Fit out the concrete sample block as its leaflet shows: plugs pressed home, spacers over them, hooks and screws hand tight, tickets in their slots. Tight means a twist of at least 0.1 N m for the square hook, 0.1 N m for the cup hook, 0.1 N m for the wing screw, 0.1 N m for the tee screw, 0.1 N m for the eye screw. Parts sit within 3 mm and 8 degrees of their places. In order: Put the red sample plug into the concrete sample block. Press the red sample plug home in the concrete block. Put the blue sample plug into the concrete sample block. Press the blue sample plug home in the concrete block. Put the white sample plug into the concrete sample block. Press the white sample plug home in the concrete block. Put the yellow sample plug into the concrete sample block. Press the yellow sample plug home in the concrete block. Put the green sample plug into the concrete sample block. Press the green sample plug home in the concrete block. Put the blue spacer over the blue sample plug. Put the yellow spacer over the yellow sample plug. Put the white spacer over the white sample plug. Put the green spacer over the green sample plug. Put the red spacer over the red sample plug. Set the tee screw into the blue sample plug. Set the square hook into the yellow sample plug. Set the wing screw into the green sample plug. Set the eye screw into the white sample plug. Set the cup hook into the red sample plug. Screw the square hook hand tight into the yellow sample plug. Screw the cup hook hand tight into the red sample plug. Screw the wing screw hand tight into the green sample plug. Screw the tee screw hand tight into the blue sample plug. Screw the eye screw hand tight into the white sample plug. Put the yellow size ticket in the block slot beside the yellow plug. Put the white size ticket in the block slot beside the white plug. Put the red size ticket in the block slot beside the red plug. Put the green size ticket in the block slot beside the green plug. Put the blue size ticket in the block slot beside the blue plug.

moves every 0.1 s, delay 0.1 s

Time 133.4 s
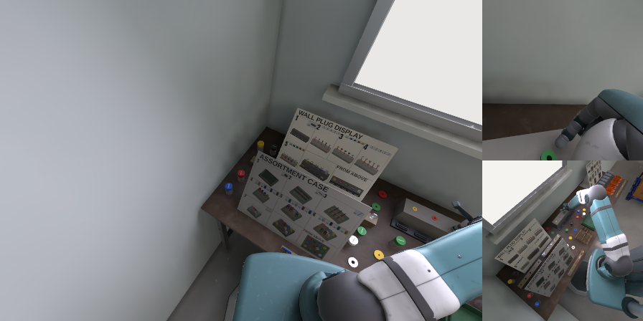C555 R703700314503599516599495515017t515524624i515569625m507543569e620582278

hold
R500498500
R500491500m500500502
R500484500
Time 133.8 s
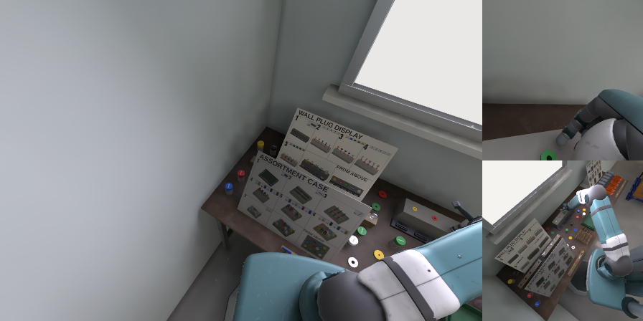C555 R703699314503599516599495515018t515524624i515570625m507544572e620581278

R502484502498496497500
R506487505495492494500m500500501
R508494506493489492500
R509499506493488490500m500499501
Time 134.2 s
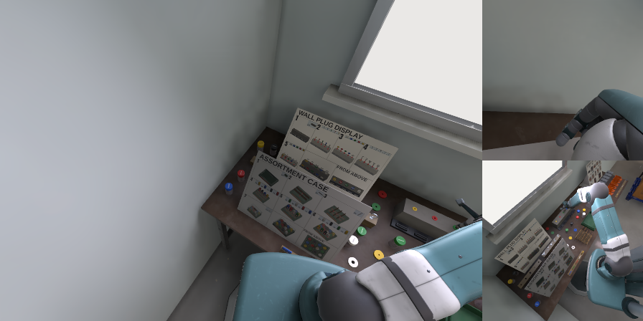C555 R705693315507599511597490524018t515524624i515570625m507544573e619579278

R507506505495492493500
R503512502498496497500
R501515501
R500514501
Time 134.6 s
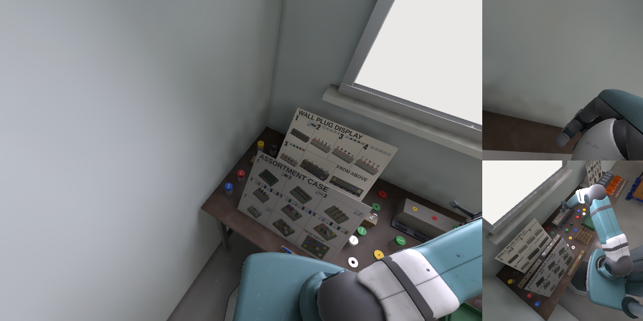C555 R707696316515599506593484534017t515524624i515570625m507543574e620583280

R500510501
R499508500
R499507499500500500500
hold
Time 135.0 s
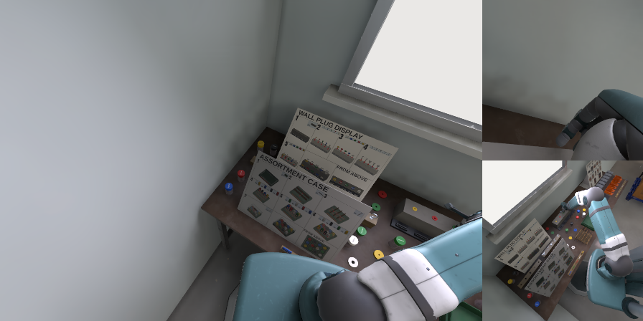C555 R708699317515599506593484534016t515525624i515570625m507543574e621585280

hold
R500495500
R499485500
R500478500
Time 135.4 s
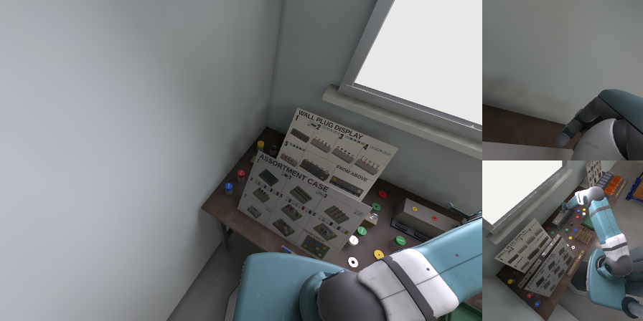C555 R707696316515599506593484534017t515525624i515570625m507543574e619582279

R500479500
R500488500
hold
hold
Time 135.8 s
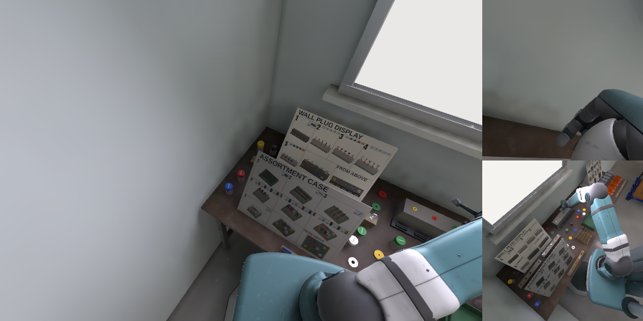C555 R707691316515599506593484534017t515524624i515570625m507543574e618578279

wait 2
Rt500496501i500505501
Rt499485502i499517502
Rt500473500i500527500
Rt500470498i500528497
